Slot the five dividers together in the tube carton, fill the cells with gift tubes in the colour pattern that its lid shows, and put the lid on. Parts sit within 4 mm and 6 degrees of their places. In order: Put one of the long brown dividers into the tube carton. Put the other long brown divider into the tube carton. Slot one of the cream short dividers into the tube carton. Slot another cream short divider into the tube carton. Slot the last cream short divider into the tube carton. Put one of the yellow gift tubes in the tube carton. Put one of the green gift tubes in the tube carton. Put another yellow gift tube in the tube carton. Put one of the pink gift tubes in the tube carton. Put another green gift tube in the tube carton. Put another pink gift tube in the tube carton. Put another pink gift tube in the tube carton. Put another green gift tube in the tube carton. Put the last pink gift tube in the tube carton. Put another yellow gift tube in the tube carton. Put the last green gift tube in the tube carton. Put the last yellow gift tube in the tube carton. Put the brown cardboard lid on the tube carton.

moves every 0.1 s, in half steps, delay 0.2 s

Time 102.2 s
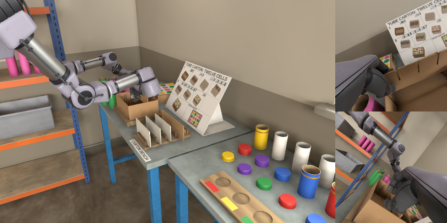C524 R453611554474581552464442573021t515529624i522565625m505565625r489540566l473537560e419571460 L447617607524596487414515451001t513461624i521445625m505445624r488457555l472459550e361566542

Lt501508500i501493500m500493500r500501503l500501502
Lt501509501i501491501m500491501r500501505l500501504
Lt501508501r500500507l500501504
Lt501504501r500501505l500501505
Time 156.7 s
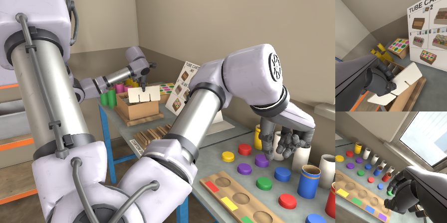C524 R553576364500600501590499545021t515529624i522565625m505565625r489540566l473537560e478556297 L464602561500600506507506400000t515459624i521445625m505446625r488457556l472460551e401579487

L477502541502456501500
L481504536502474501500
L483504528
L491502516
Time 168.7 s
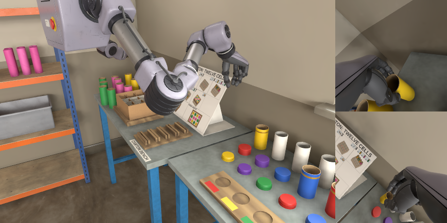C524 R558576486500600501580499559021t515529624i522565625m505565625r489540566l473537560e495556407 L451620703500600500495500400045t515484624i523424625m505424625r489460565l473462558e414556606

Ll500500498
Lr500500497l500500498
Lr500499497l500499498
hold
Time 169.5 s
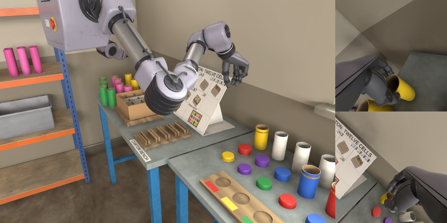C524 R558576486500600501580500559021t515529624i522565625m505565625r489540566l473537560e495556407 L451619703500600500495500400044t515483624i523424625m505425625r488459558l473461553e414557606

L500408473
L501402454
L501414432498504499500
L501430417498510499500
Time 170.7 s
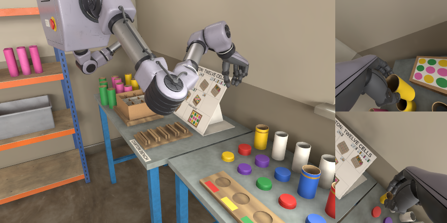C524 R558576486500600501580500559021t515529624i522565625m505565625r489540566l473537560e496556407 L452585659500600501460501408044t515483624i523424625m505425625r488458556l472460551e388574590

L503502384498540501500
L505502383498544499500
L504502388498536499500
L504502393498520499500
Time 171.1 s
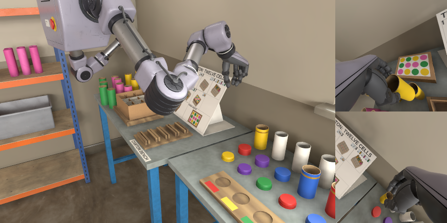C524 R559576486500600501580500559021t515529624i522565625m505565625r489540566l473537560e496556407 L452585635500600501438501421044t515483624i523424625m505425625r488458556l472460551e384581575

L505502406
L504502430
L501502461
hold
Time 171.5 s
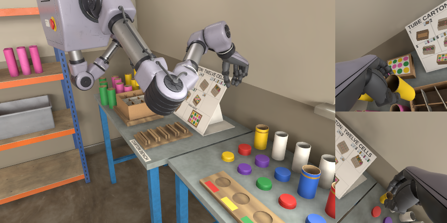C524 R559576486500600501580500559021t515529624i522565625m505565625r489540566l473537560e495556407 L453585614501600501429501430044t515483624i523424625m505425625r488458556l472460551e391585552

hold
hold
L502510501501500502500
L502522499
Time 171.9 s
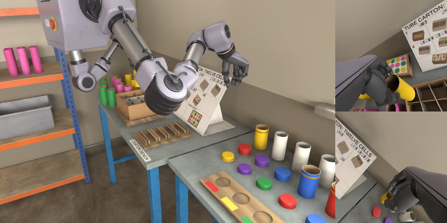C524 R558576486500600501580499559021t515529624i522565625m505565625r489540566l473537560e495556407 L453585611500600501429501430044t515483624i523424625m505425625r488458556l472460551e396585544

L501536498502500501500
L499544502
L501544504
L502540507
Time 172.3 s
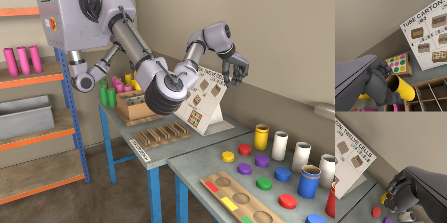C524 R559576486500600501580500559021t515529624i522565625m505565625r489540566l473537560e495556407 L453591611499600502429500430044t515483624i523424625m505425625r488458556l472460551e395585541

L504532507
L502526509
L501522504
L500522500
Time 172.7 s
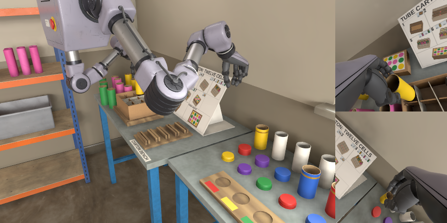C524 R558576486500600501580500559021t515529624i522565625m505565625r489540566l473537560e496556407 L454598613499600502429501430044t515483624i523424625m505425625r488458556l472460551e390585540

L501530498
L499542496
L497556495
L499566496
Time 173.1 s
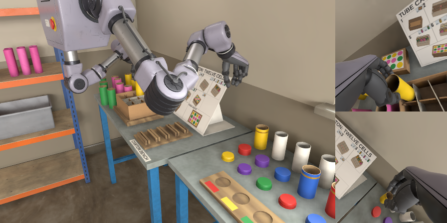C524 R558576486500600501580500559021t515529624i522565625m505565625r489540566l473537560e496556407 L454604613499600502429501430044t515483624i523424625m505425625r488458556l472460551e388585540

L501566498
L500554500
L498530499
L498512499
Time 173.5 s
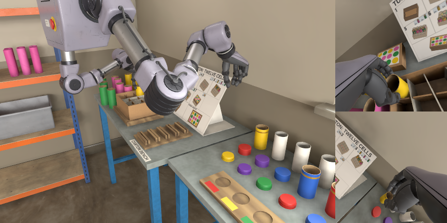C524 R558576486500600501580500559021t515529624i522565625m505565625r489540566l473537560e495556407 L454617612499600502429500430044t515483624i523424625m505425625r488458556l472460551e384585537

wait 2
Lt500491499i500505499m500504499r500499499
Lt500497500i500502500m500501500r500499500
Lt500501500i500499500m500499500r500501500
Lr500501501
Lt500501500i500499500m500499500
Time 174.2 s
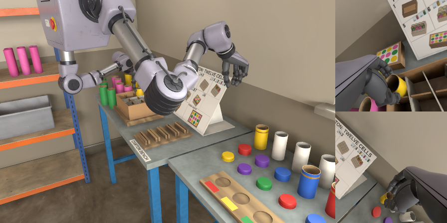C524 R558576486500600501580499559021t515529624i522565625m505565625r489540566l473537560e495556407 L453619612499600502429501430045t515485624i523424625m505424626r488457556l472460551e382585536

Li500499500m500499500
Lt500503500i500497500m500497500
Lt500504500i500496500m500496500
Lm500496500r500500501l500500501
Lt500501500i500498500m500497500r500501504l500501504
L500498500r500501505l501502505
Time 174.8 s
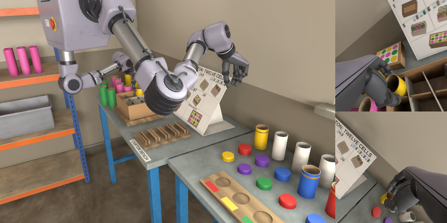C524 R558576486500600501580500559021t515529624i522565625m505565625r489540566l473537560e496556407 L453619612499600502429501430053t515488624i524420625m505420626r488458557l472460551e382585536

L500490500r500501506l501502506
L500480500r500501505
L502476501
L502480501r500500502l500500501
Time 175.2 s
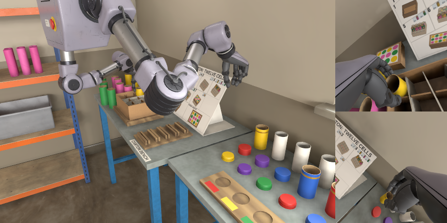C524 R558576486500600501580500559021t515529624i522565625m505565625r489540566l473537560e496556407 L453618612499600502429501430055t515489624i524419625m505418626r489460563l473462557e382585536

L500488500l500500501
hold
hold
L500500500
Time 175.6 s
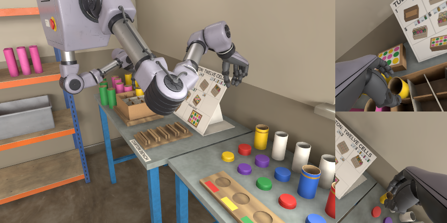C524 R558576486500600501580499559021t515529624i522565625m505565625r489540566l473537560e496556407 L454614612499600502429501430055t515489624i524419625m505418626r489460566l473462559e384585537

R500498500 L500498500
R500490500e500490500 L500490500e499490502
R500474500e500474500 L500474500e499474502
R500458500e502458499 L502456501e499460502
R500448500e506448495 L502448501e501456502
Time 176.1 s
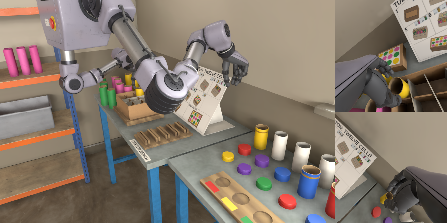C524 R558574486500600501580500559021t515529624i522565625m505565625r489540566l473537560e496555407 L453613612499600502429501430055t515489624i524419625m505418626r489460566l473462559e384584537

R500448500e506446495 L500448500e501456502
R500450500e502452499 L500452500e499454502
R500466500e492466506 L500466500e496456499
Re491484508 Le496470499
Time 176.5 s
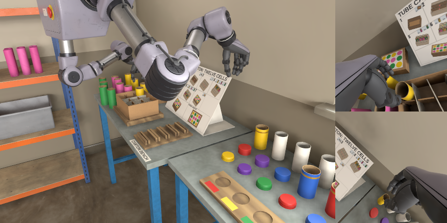C524 R558564486500600501580500559021t515529624i522565625m505565625r489540566l473537560e497545406 L454602612499600502429501430055t515489624i524419625m505418626r489460566l473462559e384576537

hold
hold
L500498500
hold
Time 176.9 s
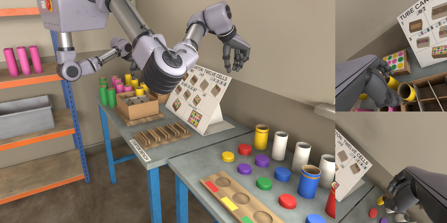C524 R558561486500600501580500559021t515529624i522565625m505565625r489540566l473537560e495541407 L453600612499600502429501430055t515489624i524419625m505418626r489460566l473462559e383569537

L497498503
L480498513
L459498526500502500500t500501500i500498500m500498500
L441498537500506500500t500505500i501494500m500495500
